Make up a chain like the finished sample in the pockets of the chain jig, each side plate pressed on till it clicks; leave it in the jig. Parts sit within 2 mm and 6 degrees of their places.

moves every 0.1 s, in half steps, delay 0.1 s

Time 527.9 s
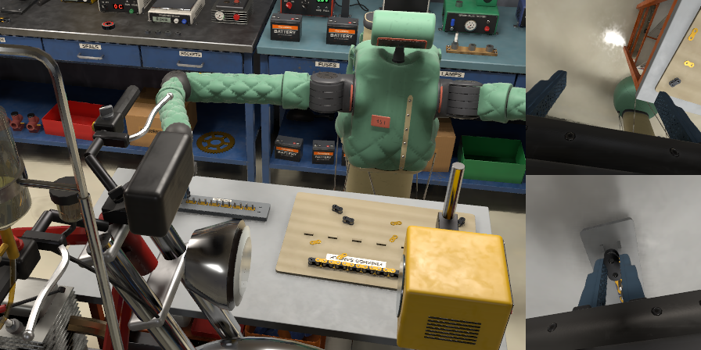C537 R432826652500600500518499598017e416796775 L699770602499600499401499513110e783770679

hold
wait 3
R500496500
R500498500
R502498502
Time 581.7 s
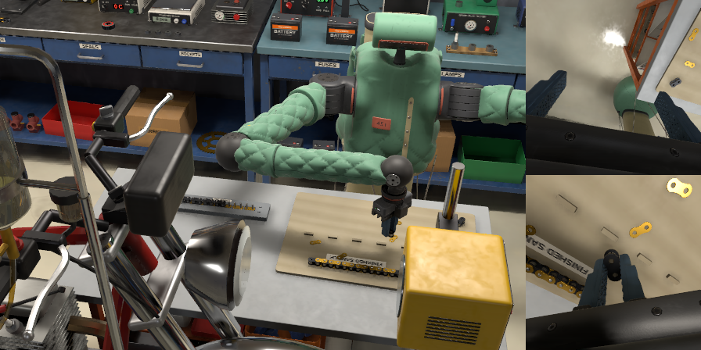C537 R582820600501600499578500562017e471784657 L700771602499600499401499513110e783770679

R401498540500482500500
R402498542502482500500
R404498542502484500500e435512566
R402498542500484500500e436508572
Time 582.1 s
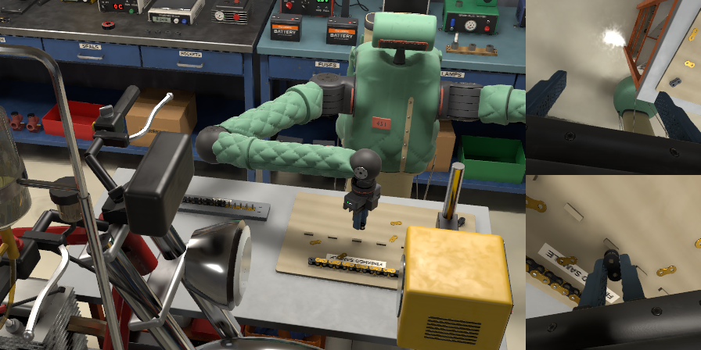C537 R562820608501600499570500572017e455787671 L700770602499600499401499513110e783770679

R403498540500482500500e442510571
R402498542500482502500e442514575
R402498542500482500500e449514576
R402498542500482500500e449516580
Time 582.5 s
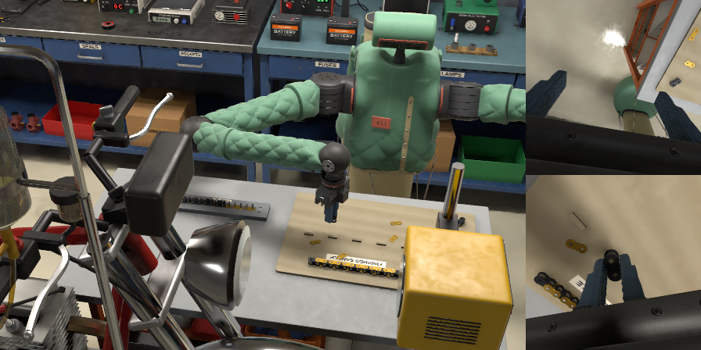C537 R542820616501600499560500580017e440789688 L700770602499600499401499513110e783770679

R403498540502484500500e453514579
R406498541500484502500e459512578
R406498541500482502500e460512582
R405496539500482500500e464510584
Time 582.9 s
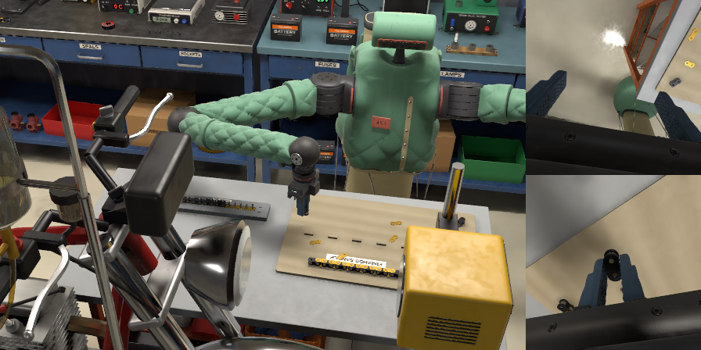C537 R522821624501600500549500587017e429791707 L700770602499600499401499513110e783770679

R403496540500482500500
R402500542500482500500
R404498542500484500500
R403498540500484500500
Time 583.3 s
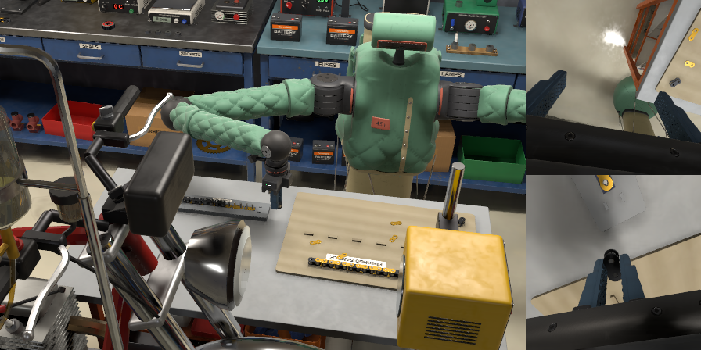C537 R502821632501600500538500593017e422793726 L700770602499600499401499513110e783771679

R405496539500482502500
R405498539500482502500
R419510535500484500500
R430522531500488500500
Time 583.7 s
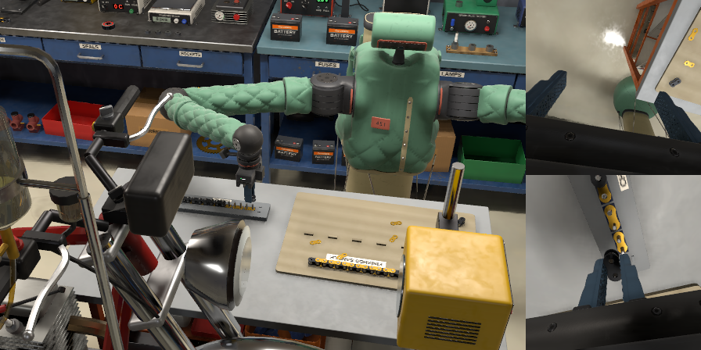C537 R482821640501600500526500597017e417795745 L700770602499600499401499513110e783771678

R451524521500490502500
R468518514500494502500
R485508509
R495500505
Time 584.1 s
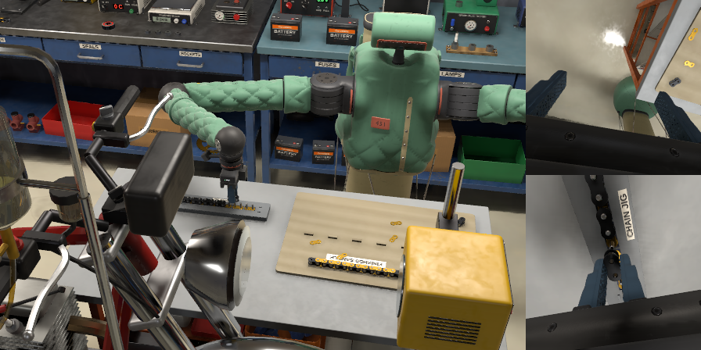C537 R471826644500600500518500598017e416797756 L700770602499600499401499513110e783771678

hold
hold
R502498502
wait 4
R502496502
R504496501
hold
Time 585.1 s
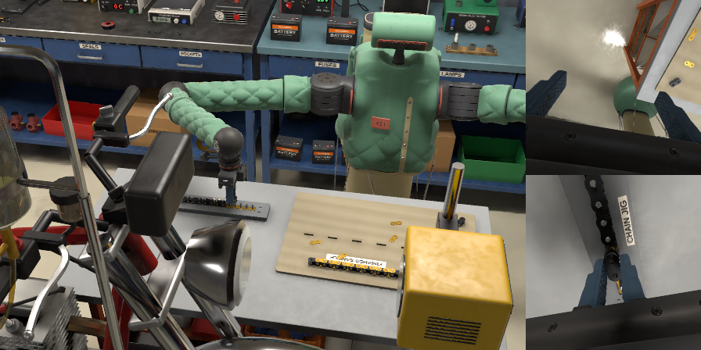C537 R470826645500600500518500598017e416797757 L700770602499600499401499513110e783771678

hold
R502496502
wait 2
R500498502
R500500502
R500502502
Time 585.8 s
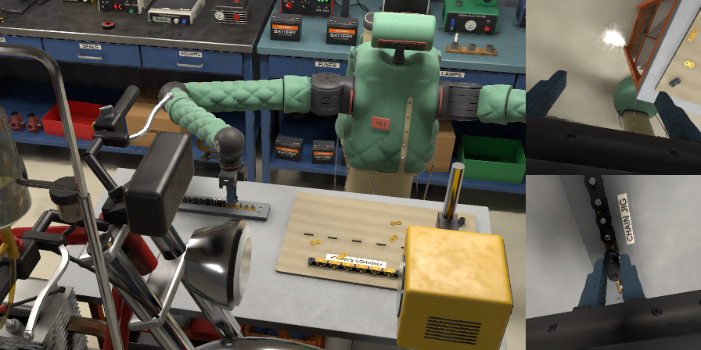C537 R470826645500600500518500598017e416797756 L700770602499600499401499513110e783771678

hold
hold
hold
R501498504
hold
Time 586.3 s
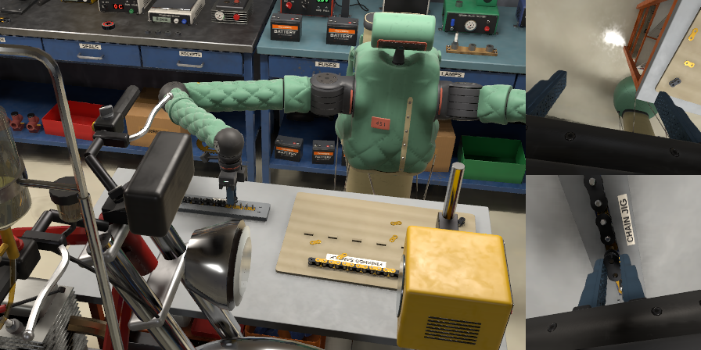C537 R470827645500600500518500598017e416797756 L700770602499600499401499513110e783771678

R500498502
R500498502
R500500502
hold
R502500502
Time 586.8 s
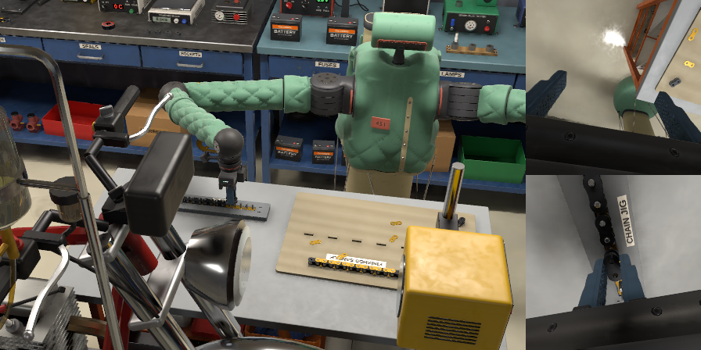C537 R470827645500600500518500598017e416797757 L700770602499600499401499513110e783771678

R502500502
R500502502
R500502502
R500504502
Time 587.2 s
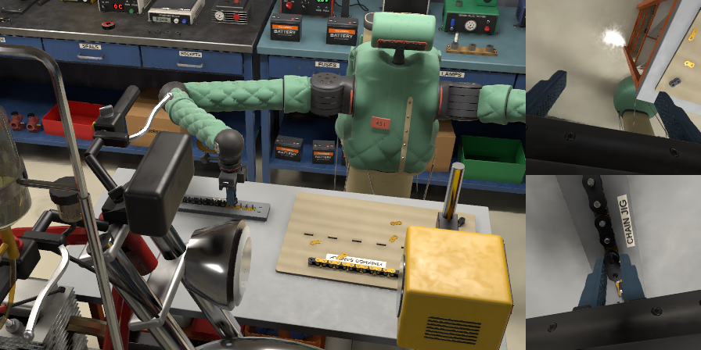C537 R470828645500600500518500598017e416797757 L700770602499600499401499513110e783771678

R502504502
R502504502
R502502502
R500502502
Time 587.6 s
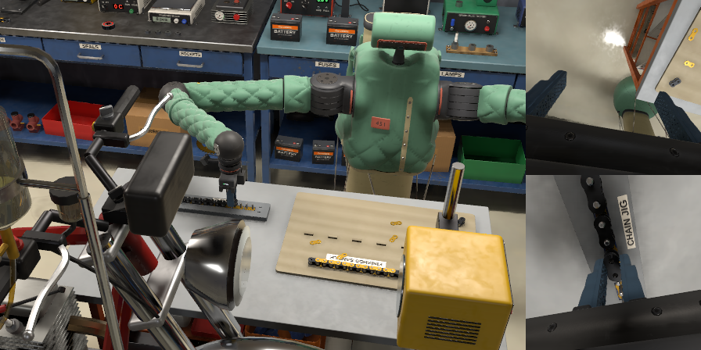C537 R470830645500600500518500598017e416798757 L700770602499600499401499513110e783771678

R500504502
R500504502
R500504502
R502502502
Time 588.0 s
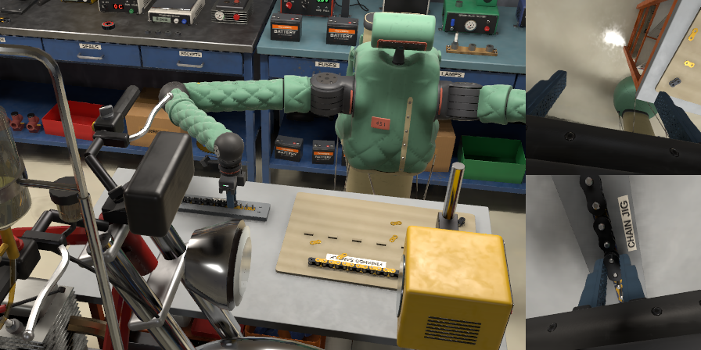C537 R470831645500600500518500598017e416798757 L700770602499600499401499513110e783771678

R502502502
hold
R500500502
hold
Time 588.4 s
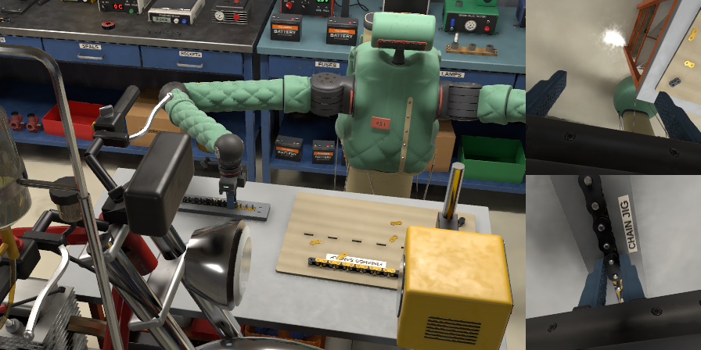C537 R470832645500600500518500598017e416798758 L700770602499600499401499513110e783771678

hold
R502498502
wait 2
R500498502500498500515
R500498502500498500511
hold
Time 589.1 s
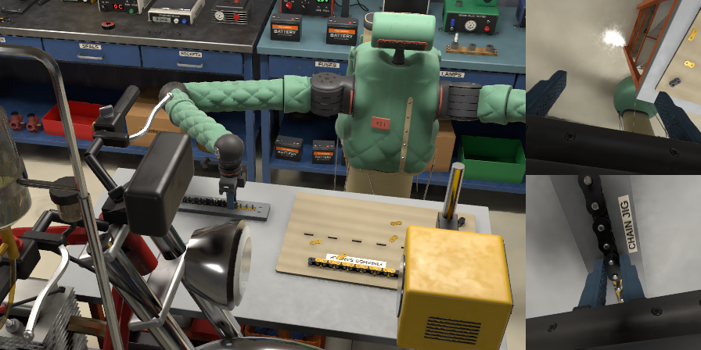C537 R470832645500600500518500598025e416798758 L700770602499600499401499513110e783771678

hold
hold
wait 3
R503478504e502490487
R508458501
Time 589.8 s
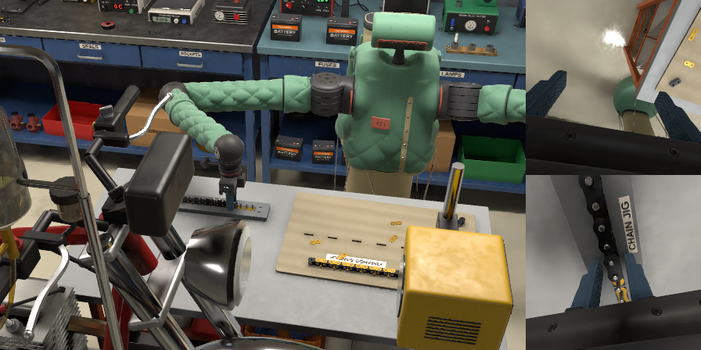C537 R470832645500600500518500598028e416798758 L700770602499600499401499513110e783771678

R534448488500490500500
R562456473500480500500
R584472461500476500500
R592490459500476500500e517494400
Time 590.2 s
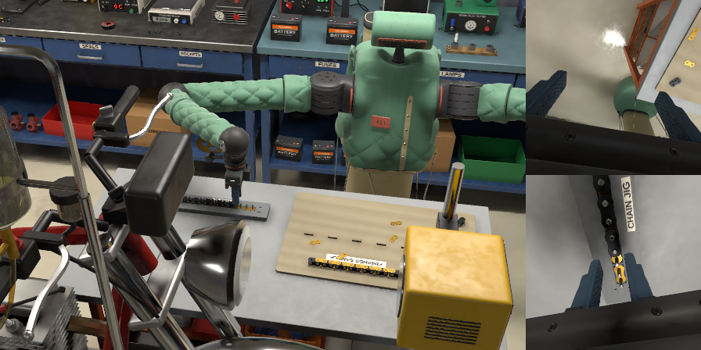C537 R476824642500600500511500599028e417796750 L700770602499600499401499513110e783770679

R596496459500478500500e519492399
R594496459500478500500e523494398
R596496458500478500500e528492395
R596496458500478500500
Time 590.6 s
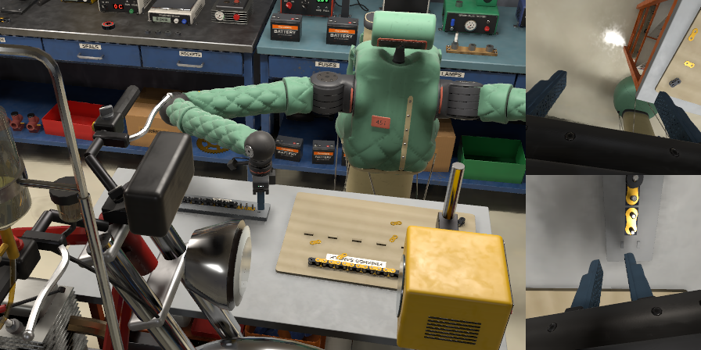C537 R495823633500600500495500600028e420794731 L700770602499600499401499513110e783770679

R594494457500480500500
R592496457500480498500
R592498459500478498500
R592498459498478498500
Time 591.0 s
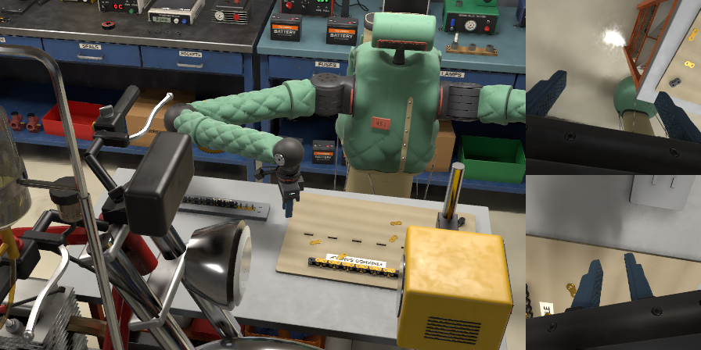C537 R515823624500600501479499598028e427793711 L700770602499600499401499513110e783771678

R592498459498480500500e554496403
R592498459500480500500e555492407
R596496458500478500500
R594496459498478498500
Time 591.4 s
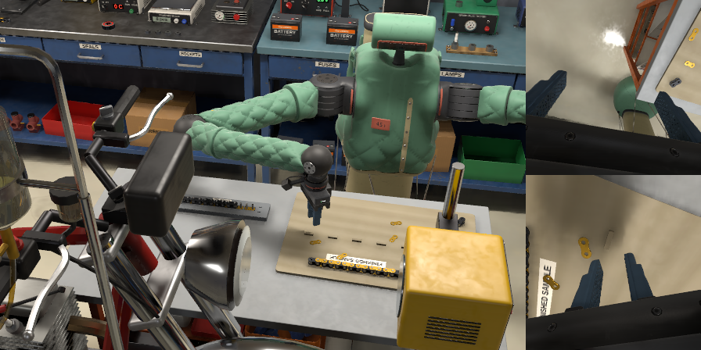C537 R532823616500600501466499594028e438792692 L700771602499600499401499513110e783771679

R594500459498478498500
R592496459500478500500
R595496461500478500500e577496417
R594496459498480498500e578496423
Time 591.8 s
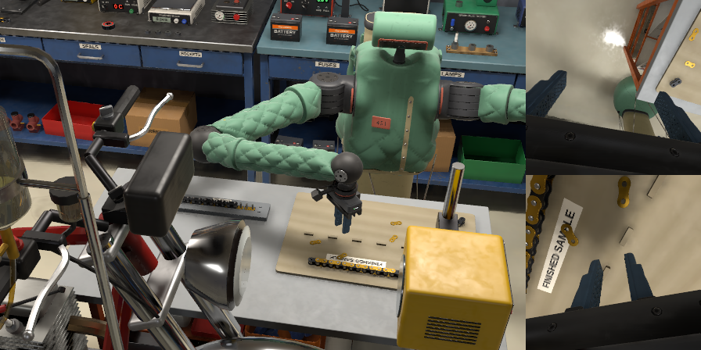C537 R555823606500600501450499587028e451792674 L700771602499600499401499513110e783770679

R592498459498480498500e580498427
R588498460500478500500
R590498458500478500500
R592498457498480500500
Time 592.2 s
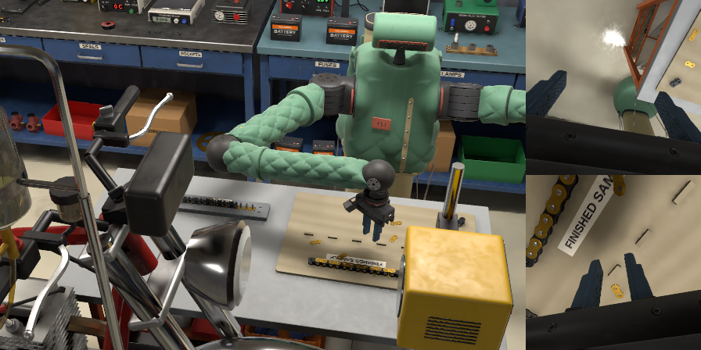C537 R575823597500600501437499578028e467790659 L700770602499600499401499513110e783771679

R594498457498478498500
R592496459500478498500
R590496460500478498500
R592498459498480500500
